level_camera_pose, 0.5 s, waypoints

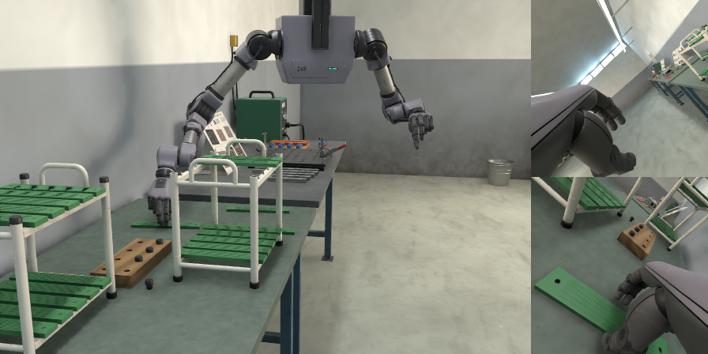R -331 530 1771, 0 100 0, -9 0 -100, 50, tips 15 14 125, 23 80 126, 5 80 125, -11 40 66, -27 37 60. L 522 284 1876, -4 78 -63, 14 63 76, 43, tips 15 -18 124, 23 -76 126, 5 -75 126, -11 -40 66, -27 -38 60. Base. Camera 556, 0 21 98, 100 0 0
R417632693500600500491500400050t500500500i500500500m500500500r500500500l500500500 L631571719496578437514563576043t500500500i500500500m500500500r500500500l500500500 B500500500

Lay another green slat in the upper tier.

R417636693500600500491500400051t500499500m500500501l500500499 L630571719497578437513563577043r500499499l500500499
